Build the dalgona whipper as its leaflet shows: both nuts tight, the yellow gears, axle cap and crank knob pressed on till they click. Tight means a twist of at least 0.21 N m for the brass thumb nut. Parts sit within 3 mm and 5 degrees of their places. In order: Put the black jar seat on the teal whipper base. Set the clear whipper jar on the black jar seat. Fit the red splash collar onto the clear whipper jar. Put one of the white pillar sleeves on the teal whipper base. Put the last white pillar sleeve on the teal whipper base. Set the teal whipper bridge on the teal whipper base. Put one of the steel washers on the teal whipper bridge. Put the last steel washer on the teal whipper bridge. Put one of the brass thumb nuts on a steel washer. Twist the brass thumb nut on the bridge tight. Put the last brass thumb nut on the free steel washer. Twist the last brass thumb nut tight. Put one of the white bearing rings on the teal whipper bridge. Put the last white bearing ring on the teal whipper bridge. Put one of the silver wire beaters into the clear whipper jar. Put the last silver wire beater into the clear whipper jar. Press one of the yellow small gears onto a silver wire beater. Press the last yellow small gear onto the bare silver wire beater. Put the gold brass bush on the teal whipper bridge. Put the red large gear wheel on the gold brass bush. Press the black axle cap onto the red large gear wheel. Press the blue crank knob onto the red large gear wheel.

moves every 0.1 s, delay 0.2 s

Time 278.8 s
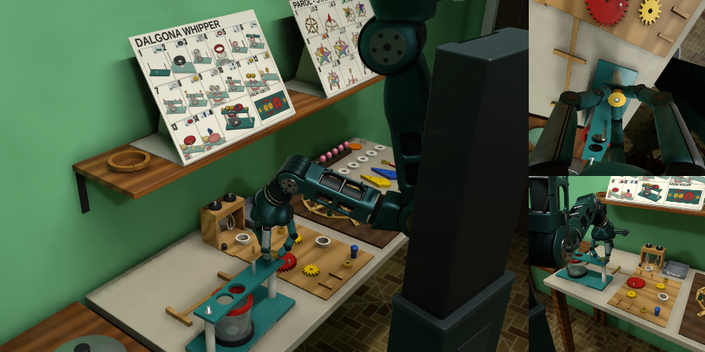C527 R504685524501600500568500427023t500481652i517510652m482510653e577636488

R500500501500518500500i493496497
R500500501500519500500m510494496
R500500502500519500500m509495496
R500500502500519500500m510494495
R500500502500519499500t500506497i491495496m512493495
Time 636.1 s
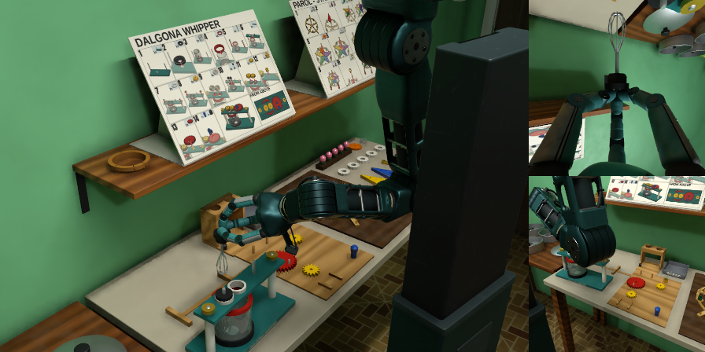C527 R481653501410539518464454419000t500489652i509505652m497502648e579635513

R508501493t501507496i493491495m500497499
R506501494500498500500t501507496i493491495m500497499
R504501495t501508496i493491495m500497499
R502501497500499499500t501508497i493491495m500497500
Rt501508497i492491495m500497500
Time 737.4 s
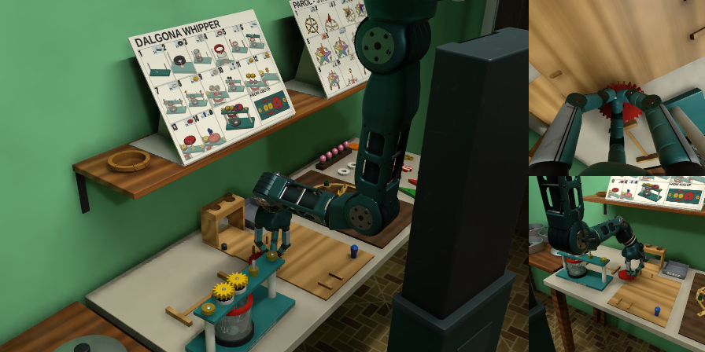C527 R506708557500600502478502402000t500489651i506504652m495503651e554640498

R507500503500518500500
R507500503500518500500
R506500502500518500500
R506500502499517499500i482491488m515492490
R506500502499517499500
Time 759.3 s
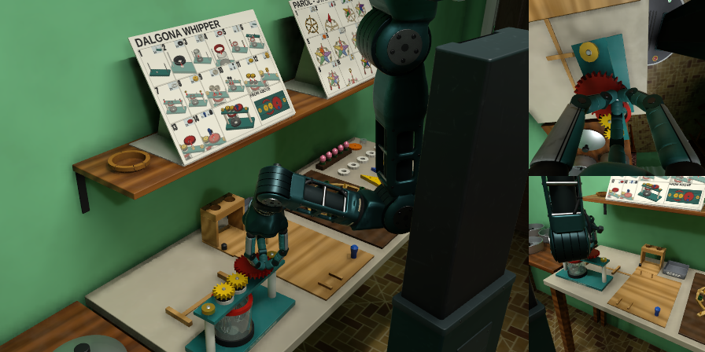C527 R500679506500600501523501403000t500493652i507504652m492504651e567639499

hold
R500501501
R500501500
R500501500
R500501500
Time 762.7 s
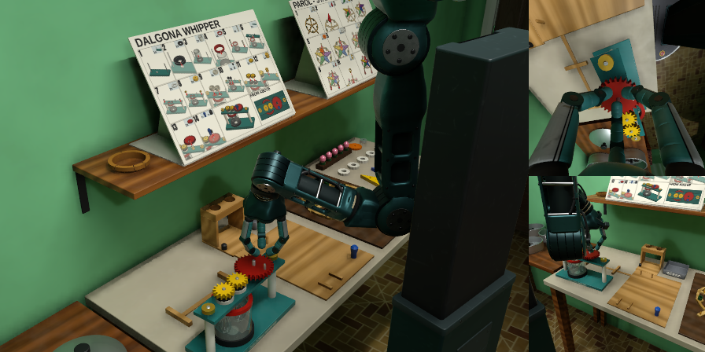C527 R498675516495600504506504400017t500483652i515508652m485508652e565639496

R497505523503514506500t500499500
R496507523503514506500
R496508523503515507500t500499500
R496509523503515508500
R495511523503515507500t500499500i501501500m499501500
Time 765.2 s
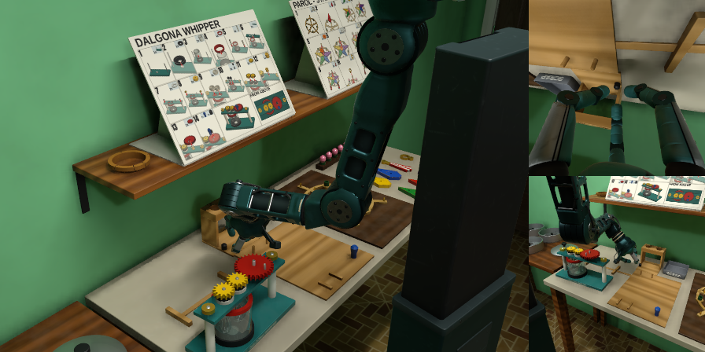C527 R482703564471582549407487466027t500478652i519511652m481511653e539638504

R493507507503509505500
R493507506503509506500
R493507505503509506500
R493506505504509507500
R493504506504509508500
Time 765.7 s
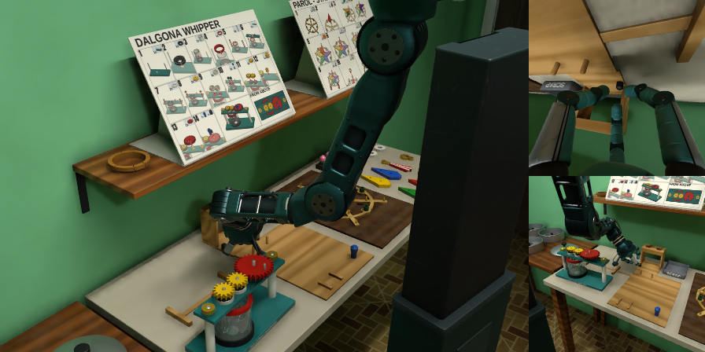C527 R478707569472576559404479482027t500478652i519511652m481511653e532636507

R494503506504509508500
R495503505505509509500
R495504504506509509500
R497502503504506506500
hold
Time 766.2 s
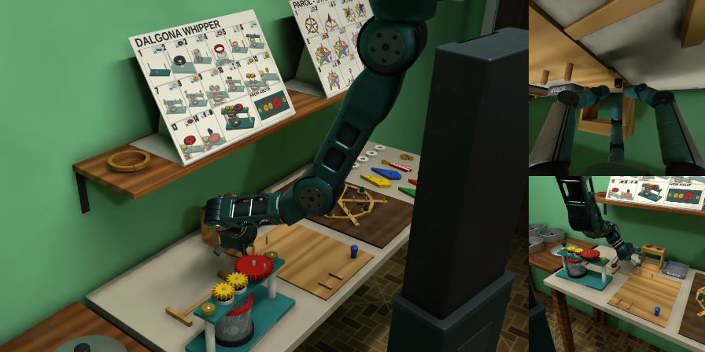C527 R474709572472566570407465496027t500478652i519511652m481511653e527634508

hold
hold
R500501501
R499503502
R498504503t500501500
R498504504
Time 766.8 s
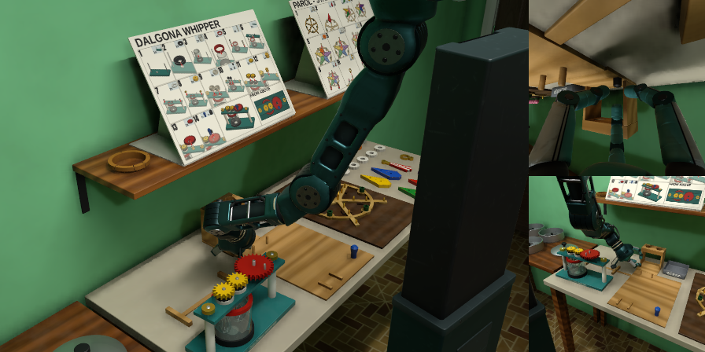C527 R474710573472564572408461499027t500478652i519511652m481511653e525633509

R498503504
R498503504m501499500
R499503504i499500500
R499503503
R499503502
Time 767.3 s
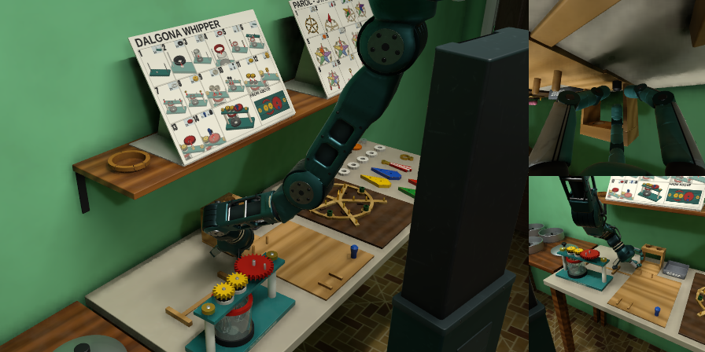C527 R473712575472563572408461499026t500479652i519511652m482511653e522631511

hold
hold
R500500500500500501500
hold
hold
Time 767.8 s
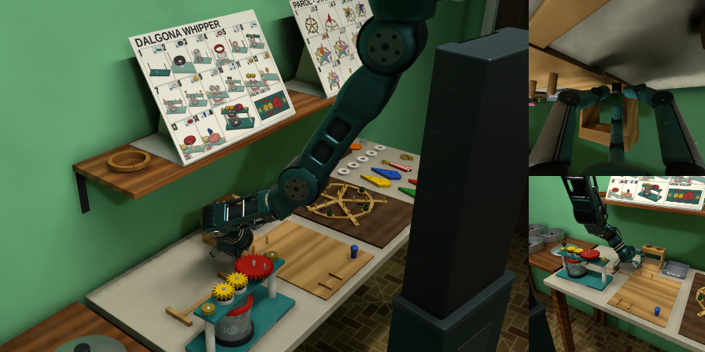C527 R472713576472564572408461499025t500479652i518510652m482510653e521631512

R500500501
R500502503
R499503504
R499502504
R499502503
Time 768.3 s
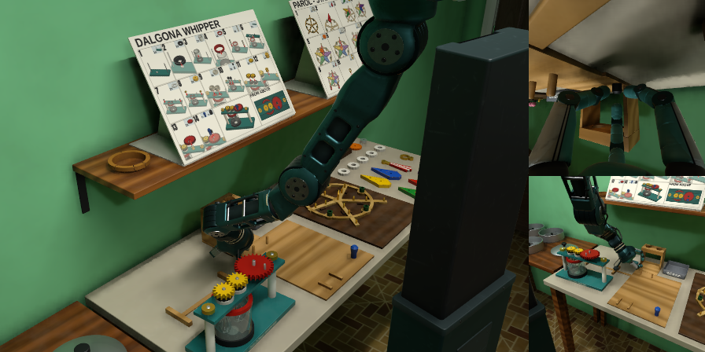C527 R472713576472563572408461499025t500479652i518510652m482510653e520630513

hold
hold
R500500500
R500501500
hold
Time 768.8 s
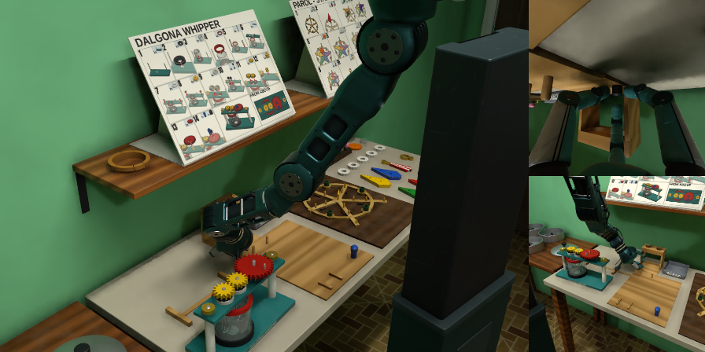C527 R472714577472563572408461499025t500479652i518510652m482510653e518629514

R500500500
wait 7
Rt500502500i498499500m503498500
R499501501t500505500i496498500m505497500
hold
Rt500505500i496498500m505497500
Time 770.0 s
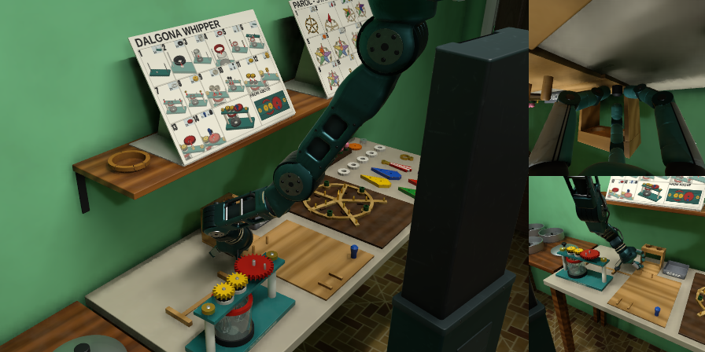C527 R472714577472563572408461499022t500481652i517510652m484509653e517629514

Rt500499500i501500500m505497500
Rt500499500m505497500
Rm505497500
Rm505497500
Rt500502499i498499499m502499498
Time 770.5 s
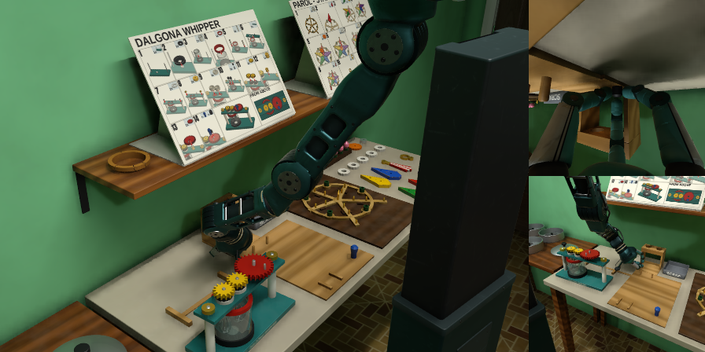C527 R472714578472563572408461499015t500483653i516509653m491505653e517629514

Rt500506498i493496497m505497496
Rt500509496i489494495m509495494
Rt500506497i492495496m506496496
hold
Rm505497497
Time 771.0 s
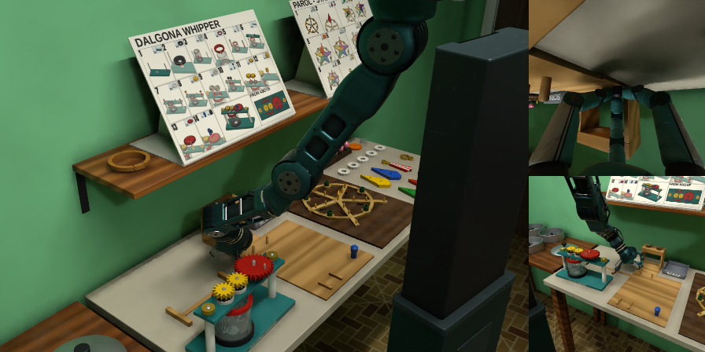C527 R472714578472563572408461499009t500485652i515509652m495503651e517629514

Rt500506498
hold
hold
R500499500
R500497500
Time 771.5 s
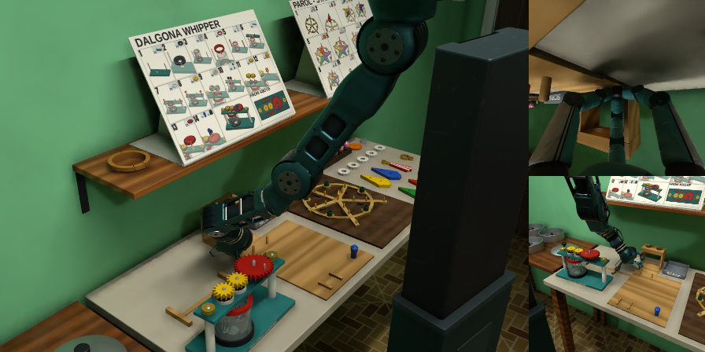C527 R472714578472563572408461499009t500485652i515509652m495503651e517629514

R500497499
R501497498
R501496497
R501496496
R501497497
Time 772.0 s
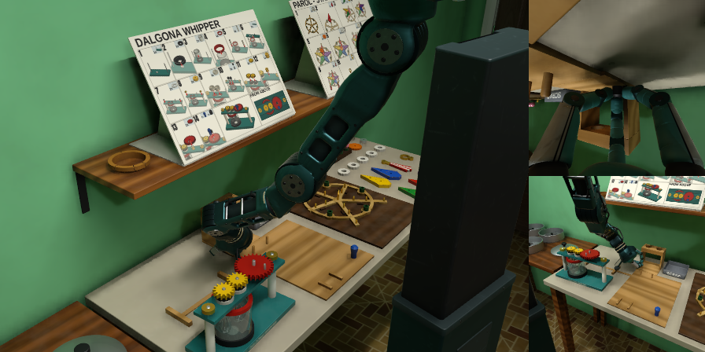C527 R472713577472563572408461499009t500485652i515509652m495503651e520630513

hold
Rt500506497i492495496m504498498
hold
hold
Ri491495496m505497497
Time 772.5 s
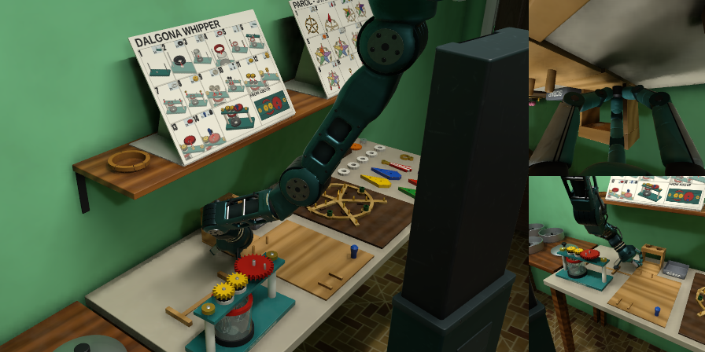C527 R472712576472563572408461499009t500485652i515509652m495503651e521631512

hold
Rt500507497
Ri490495495
Rm506497497
hold
Ri490495495
Ri489495495
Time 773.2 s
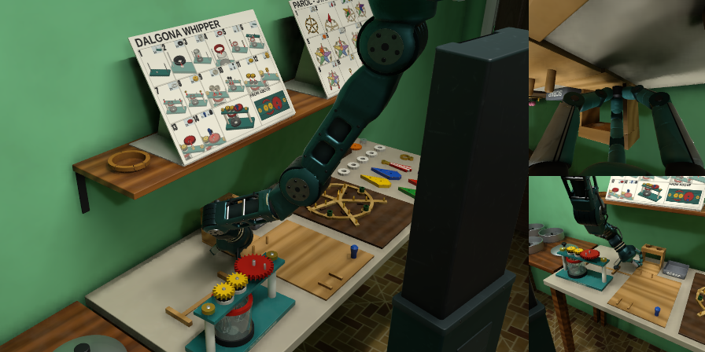C527 R472712576472563572408461499008t500485652i515508652m495503651e521631512

Rt500508496
Rm506497496
Ri489494494m507497496
Ri488494494
hold
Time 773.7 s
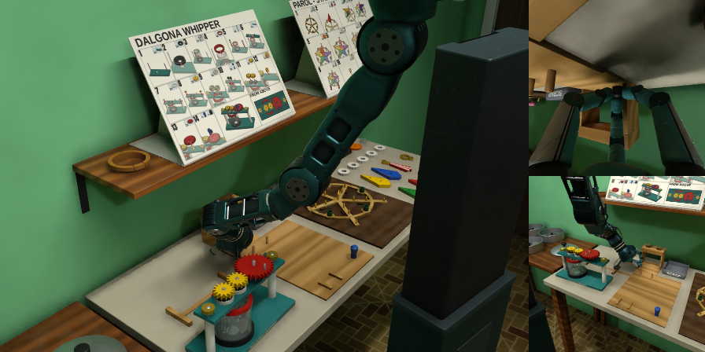C527 R472712576472563572408461499008t500485652i515508652m495503651e521631512

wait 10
Rt500508496i488494494m506497497
hold
hold
hold
hold
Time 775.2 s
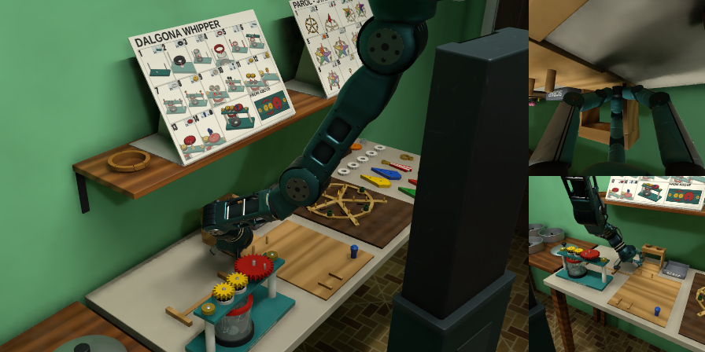C527 R472712576472563572408461499008t500485652i515508652m495503651e521631512

hold
R500498499
R501494498499500500500
R501490497
R502486496i488494494m506498497
R501483494499500501500i487494494m506498497
R501481492499499501500i487494494m506498497
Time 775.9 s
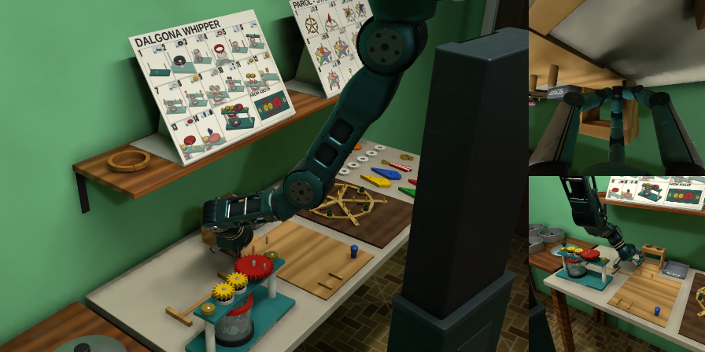C527 R472709575472564571408461499008t500485652i515508652m495503651e525633510

R503480490i487494494m506498497
R504479489500499500500i487494493m506498497
R504480489500498501500i487494493m506498497
R505481490500497501500i487494493m506498497
R506481490500497500500i488495494m506498497
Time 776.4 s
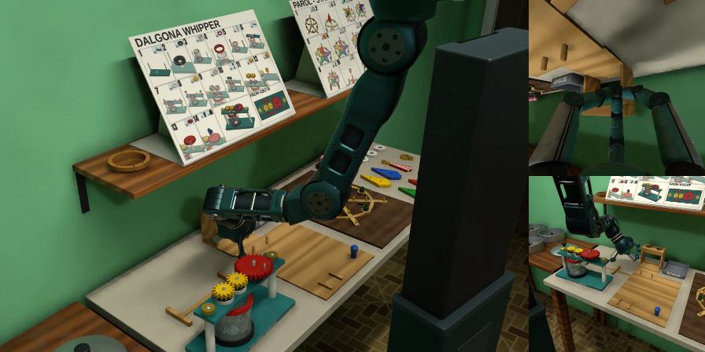C527 R474698570470565570408460498008t500485652i514508652m495503651e534637505

R506481490500497500500i488495494m506498497
R506481489500497501500i488495494m506498497
R507480488500496501500i487495493m506498497
R507482487501496500500i487495493m506498497
R506485486501496500500i487495493m506498497
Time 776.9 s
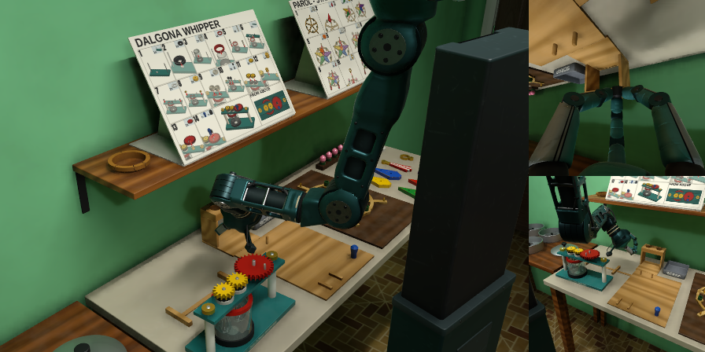C527 R477687564465565567409459493008t500485652i514508652m495503651e543639501

R506486486501495500500i488495494m505498497
R507486486501494500500i488495494m505498497
R508486484501494500500i487495494m506498497
R508486484501494500500i487495494m506498497
R507487483501493501500i487495494m506498497
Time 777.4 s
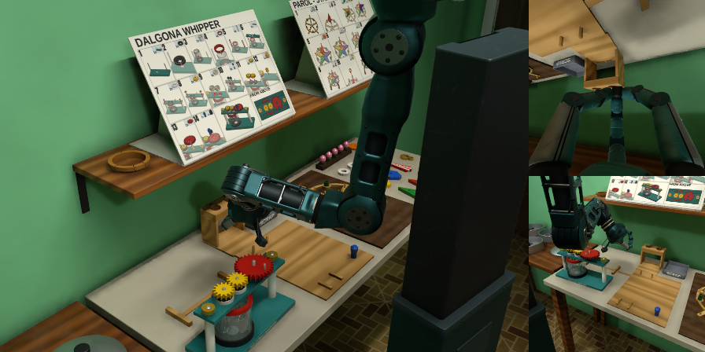C527 R481679556459564565410459484008t500485652i514508652m495503651e552640497

R507489483501492500500i487495493m506498497
R507489482502492500500i487495493m506498497
R507489481502492500500i487495493m506498497
R507490481502492500500i487495494m506498497
R507492480501491500500i487495494
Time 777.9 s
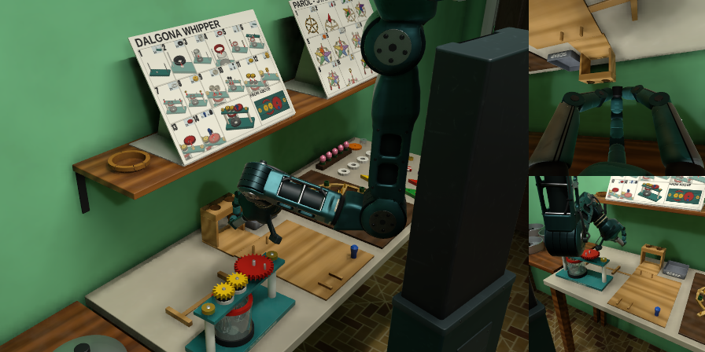C527 R484672546450563560414459470008t500485652i514508652m495503651e563639495

R507494479501491500500i487495494
R507495479502490500500i487495493m505498497
R507496479502490500500i487495493m505498497
R507498479501490500500i487495493m505498497
R506500479501490499500i487495494m505498497
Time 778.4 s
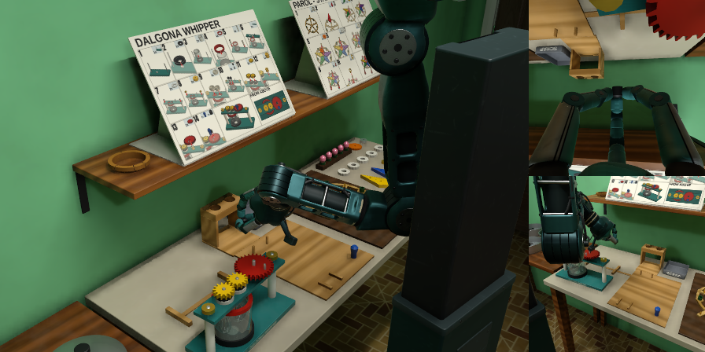C527 R488668535441561552420461455008t500485652i514508652m495503651e574638497

R505501479501490500500i487495494m505498497
R504502478501490500500i487495494m505498497
R504504478501490500500i487495493
R505505478500490500500i487495493
R505507480500491501500i487495493
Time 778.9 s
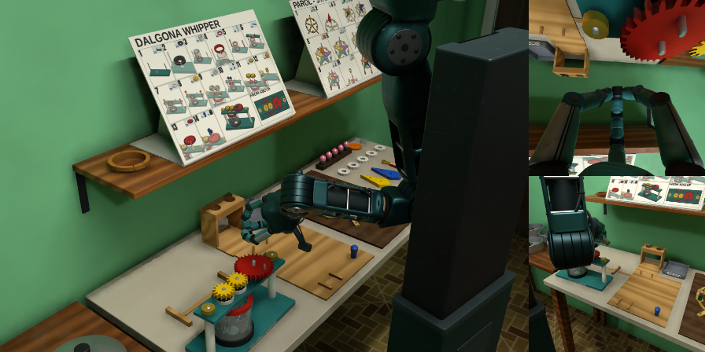C527 R491668523432560542429462440008t500485652i514508652m495503651e582635503

R505507482500492501500i487495494m505498498
R504506484499493501500i487495494m505498498
R504506487499495501500i487495494
R504506490499496501500i487495493m505498497
R503504493499497501500i487495493m505498497
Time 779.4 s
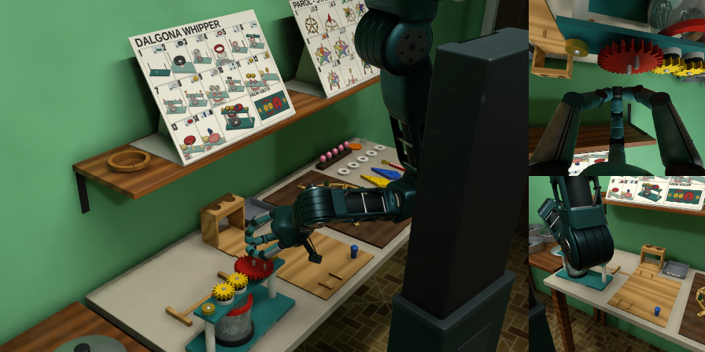C527 R493672513426559531440461430008t500485652i514508652m495503651e585633511

R502502495499498501500i487495493m505498497
Ri487495494
Ri487495494
Rt500509496i487495494
Ri487495493
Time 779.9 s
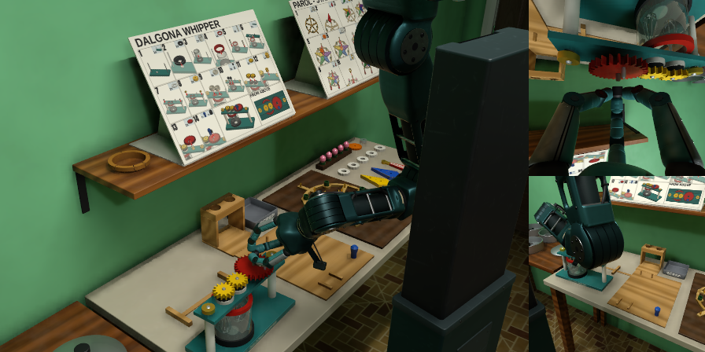C527 R495673510424558528443460429008t500485652i514508652m495503651e585632514

Ri487495493
R499502499i487495493
R499504499i487495493m505498497
R499504499i487495494
R500503500i487495494
Ri487495494
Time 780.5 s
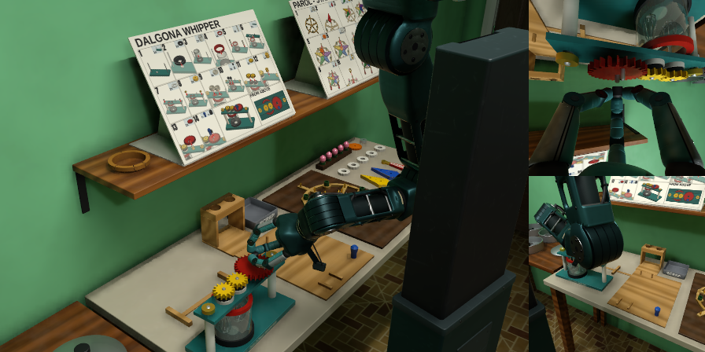C527 R494674509424558528443460429008t500486652i514508651m495503651e585633514

Ri486495493
Ri486495493
Ri486495493
Ri486495493m505498497
R499501501i486495493m505498497
Ri486495493m505498497
R499501501i486495493m505498497
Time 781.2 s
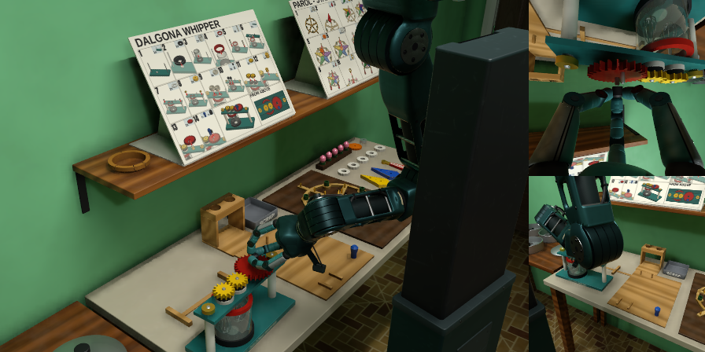C527 R494675510424558528443460429008t500486652i514508651m495503651e585633514

R499501500i486495493m505498497
R499501500i486495493m505498497
R500501500i486495493m506497497
R500501500i486496493m506497497
Ri486496493m506497497
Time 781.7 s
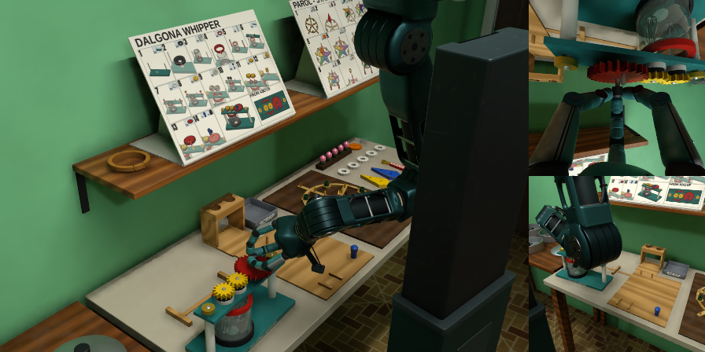C527 R494676510424558528443459429008t500486652i514508651m495503651e585633513

R500501500i486496493m505498497
R500502500i486496493m505498497
R500502500i486496493m505498497
R501502500i486496493m506497497
Ri486496493m506497497
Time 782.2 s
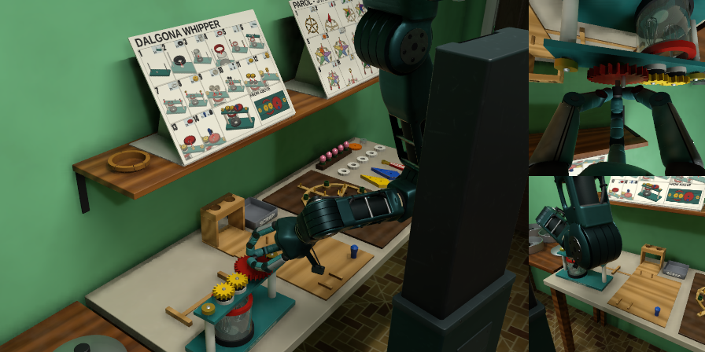C527 R494676510424558528443460428008t500486652i514508651m495503651e585633513

R500501500i486496493m506497497
Ri486496493m506497497
R500501500i486496494m506497497
Ri486496494m506497497
R500501500i486496494m506497497
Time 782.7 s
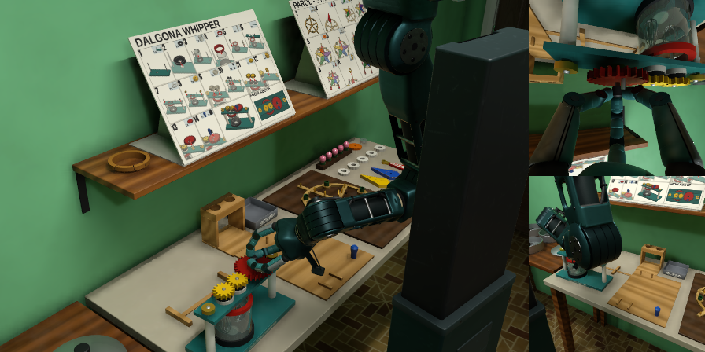C527 R494677510424558528443459429007t500486652i514508652m496502651e585633513

R500501500i486495493m505498497
R500501500i486495493m505498497
R500501500i486495493m506498497
R500501500i486495493
R500501501i486495493m506498497
R500501501i486495493
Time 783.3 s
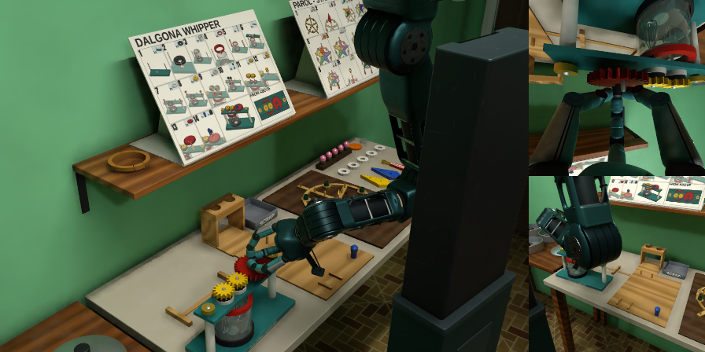C527 R494678510424558528443460429008t500486652i514508652m496503651e585633513

R500501500i486495493m506498497
Ri486495493m506498497
R500501500i486495493m506498497
R500502499i486496493m506498497
Ri486496493
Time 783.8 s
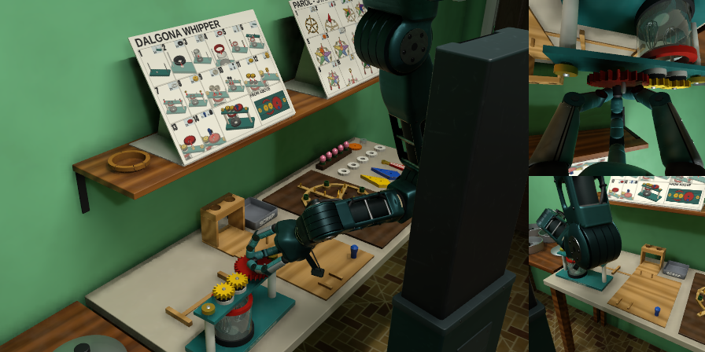C527 R494678510424558528443459429007t500486652i514508652m496503651e585633513

R500500500i486496494
Ri487496494
Ri487496494
Ri486496493
Ri486496493
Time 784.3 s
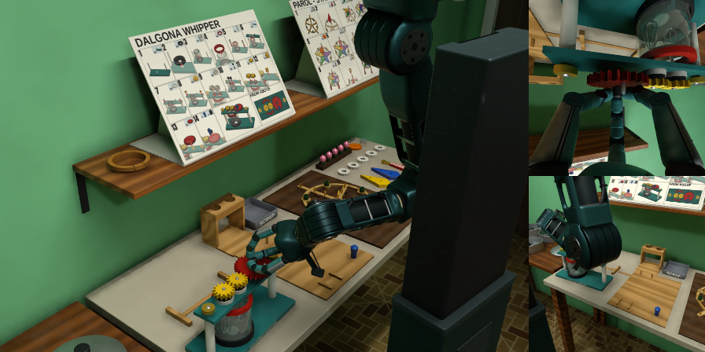C527 R494678510424558528443459429008t500486652i514508652m495503651e585633513

Ri486496493
R501500500t499512494i482493490m510495494
Rt499516492i478491487m514493491
Rt499516491i477491486m514493490
R501501500i477491486m514493491
